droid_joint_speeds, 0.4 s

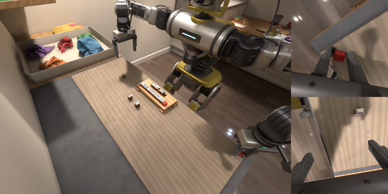R joints 104 80 -88 138 -76 98 -31, 280 -277 132, 0 0 -100, 100 1 0, 110. L joints 71 108 -83 129 88 -78 -115, 251 429 33, 0 0 -100, 70 -72 0, 32. Torso joints 322. Base. Camera 640 348 513, -43 -53 -73, -78 62 2

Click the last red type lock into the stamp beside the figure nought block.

[0.00, 0.00, 0.00, 0.00, 0.00, 0.00, 0.00, 0.00, 0.01, 0.00, 0.02, 0.00, 0.02, -0.02, 0.00, 1.00, 0.000, 0.000, 0.000, 0.000]
